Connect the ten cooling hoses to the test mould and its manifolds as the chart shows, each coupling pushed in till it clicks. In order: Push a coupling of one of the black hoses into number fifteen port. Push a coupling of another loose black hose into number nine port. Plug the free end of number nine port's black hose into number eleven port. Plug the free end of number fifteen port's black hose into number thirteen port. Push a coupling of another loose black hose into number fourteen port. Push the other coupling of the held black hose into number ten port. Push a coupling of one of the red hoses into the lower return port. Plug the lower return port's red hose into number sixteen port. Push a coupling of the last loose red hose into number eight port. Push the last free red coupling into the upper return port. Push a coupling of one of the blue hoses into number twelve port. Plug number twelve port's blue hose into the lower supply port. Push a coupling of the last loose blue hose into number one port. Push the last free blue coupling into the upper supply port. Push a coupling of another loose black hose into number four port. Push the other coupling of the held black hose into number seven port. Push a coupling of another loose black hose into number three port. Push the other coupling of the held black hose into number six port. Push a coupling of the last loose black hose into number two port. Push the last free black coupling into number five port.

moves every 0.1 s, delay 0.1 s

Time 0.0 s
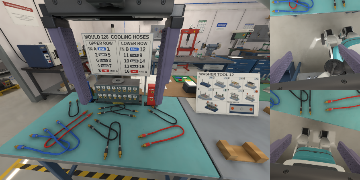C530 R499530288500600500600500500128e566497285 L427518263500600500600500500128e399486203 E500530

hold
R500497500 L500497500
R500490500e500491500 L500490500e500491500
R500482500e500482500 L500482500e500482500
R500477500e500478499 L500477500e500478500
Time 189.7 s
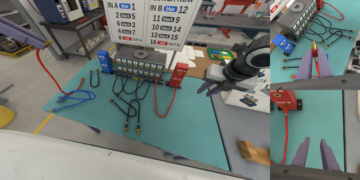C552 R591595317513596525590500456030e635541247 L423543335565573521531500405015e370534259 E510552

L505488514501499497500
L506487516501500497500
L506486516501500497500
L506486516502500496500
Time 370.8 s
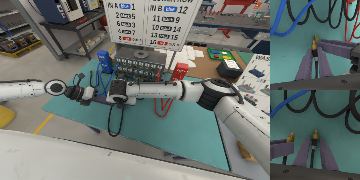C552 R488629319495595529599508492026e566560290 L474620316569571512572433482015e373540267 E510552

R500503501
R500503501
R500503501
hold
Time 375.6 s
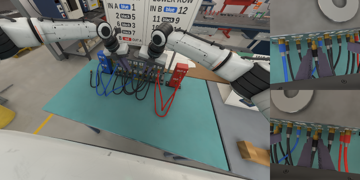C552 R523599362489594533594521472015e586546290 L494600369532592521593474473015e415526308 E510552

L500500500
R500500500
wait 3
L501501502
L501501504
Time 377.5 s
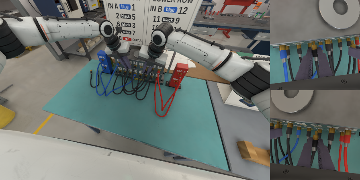C552 R523599362489594534594521472015e586546290 L495600373532593521593474473015e419527310 E510552

L501500503
L502500504
L502500505
hold
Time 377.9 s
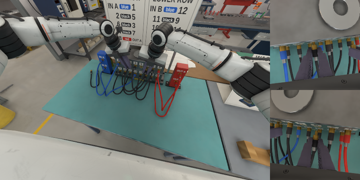C552 R523599362489594534594521472015e586546290 L495600374531593520593475473015e420527310 E510552

L502500504
L502500505
L502500506
L503500507
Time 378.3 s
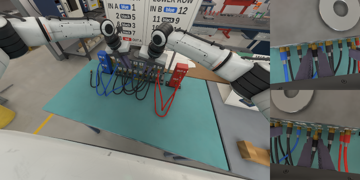C552 R523599362489593534594521472015e586546290 L495600374531593520593475473015e420527310 E510552

L503500507
L503501508
hold
L503501508
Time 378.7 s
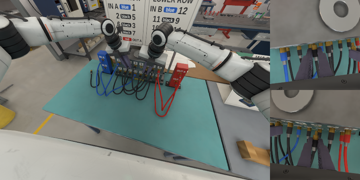C552 R523599362489593534594521472015e586546290 L495600375531593520593475473015e421527311 E510552

L504501509
L504501509
L503501507
hold
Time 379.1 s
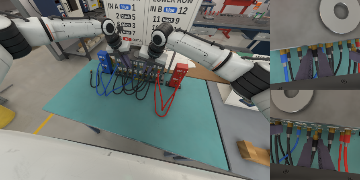C552 R523599362489593534594521472015e586546290 L496600376531593520593475473015e422527311 E510552

hold
L502500503
L501500499
L500500497
L500500496
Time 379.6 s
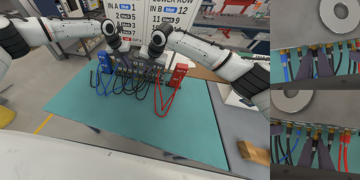C552 R523599362489594533594521472015e586546290 L495600375531593521593475473015e420527310 E510552

hold
hold
hold
R500499501 L500499496
R501499503
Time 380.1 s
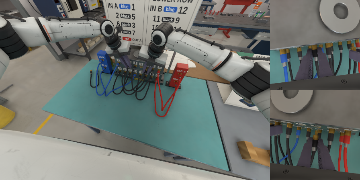C552 R523599362489594533594521472015e586546290 L495600375532592522593474473015e419527310 E510552

R501499503
R501500503
R501500503
R501500502
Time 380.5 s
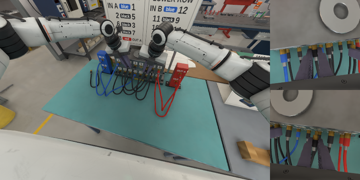C552 R523599364489594533594521472015e585546290 L495600375532592522593474473015e419527310 E510552

R500500502
R500499502
R500499501
R501499502500500500500
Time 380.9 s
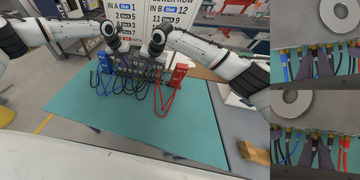C552 R523599365489594533594521472015e584546290 L495600375532592522593474473015e419527310 E510552

hold
R500501502
R500501502
R501500502
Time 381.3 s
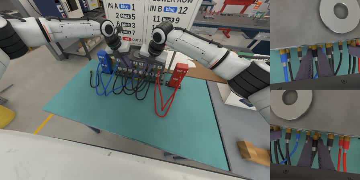C552 R524599365489594533594521472015e584546290 L495600375532592522593474473015e419527310 E510552

R501501503
R501501504
R501501504
R501501504
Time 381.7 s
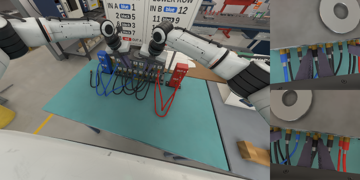C552 R524599366489594533594521472015e583546290 L495600375532592522593474473015e419527310 E510552

R501501505
R501501505
R501501506
R501501507
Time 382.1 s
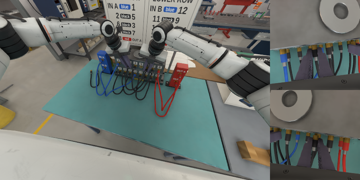C552 R524599367489594532594521472015e582545291 L495600375532592522593475473015e419527310 E510552

R501501508
R502501508
R502501508
R501501508
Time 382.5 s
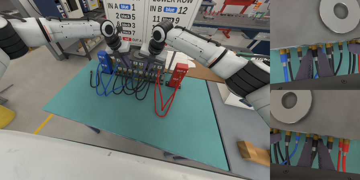C552 R524599368489594532594521472015e582545291 L495600375532592522593475473015e420527310 E510552

R501501507
R502501508
hold
hold
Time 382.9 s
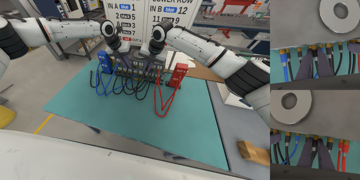C552 R524599368489594531594521472015e581545291 L495600376532592522593475473015e420527310 E510552

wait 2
R501501504
R499501500
R499501498
R498500497
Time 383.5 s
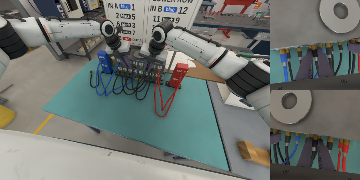C552 R524599367489594533594521472015e583546290 L495600375532592522593474473015e419527310 E510552

hold
R498500497
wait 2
R498500498499500500515 L500500498499501500515
R499500499499500500510 L501500499499501500510
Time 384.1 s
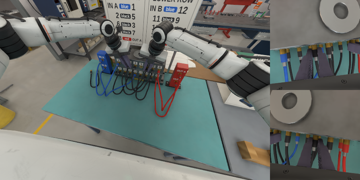C552 R524599367489594534594521472015e583546290 L495600375532592521593474473015e419527310 E510552

hold
hold
hold
hold
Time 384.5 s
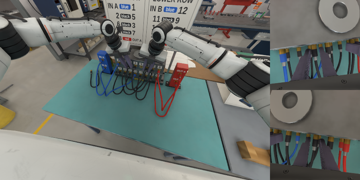C552 R524599367489594533594521472025e582546291 L496600375532592521593474472025e420527310 E510552

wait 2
R501497499 L498496499
R501494498 L496491498
R502488496 L493483497500499500500
R503483493 L488478495
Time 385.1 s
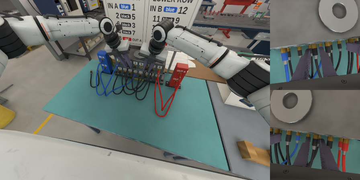C552 R524597366489594533594521472025e583545291 L494596374532592521593474473025e418526309 E510552

R504482490 L482476492500498501500e484485490
R504483486500499499500e512490497 L477477490500497502500
R506486482499498499500 L472481489500497503500
R508489479499498498500 L468485491500496503500
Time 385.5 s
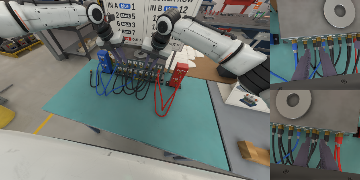C552 R526589360489594533594520473025e589540289 L484585370529593523594477476025e410519304 E510552

R508493477499499498500 L466489494501495503500
R508494475499499498500 L466492496500494503500e481494486
R508496475499498497500 L464496501500493503500
R509497475499498497500 L463499505500493504500
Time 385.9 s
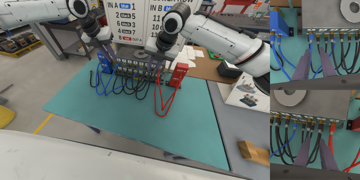C552 R530586350492594532595517475025e596539287 L469582369523594526597481485025e401518298 E510552

R509498475498498498500 L462501507500493504500
R508499475498498498500 L461501509500492504504e489499492
R509501475499497498500 L461500509500492504500
R510502475499497498500 L462500508500492504500
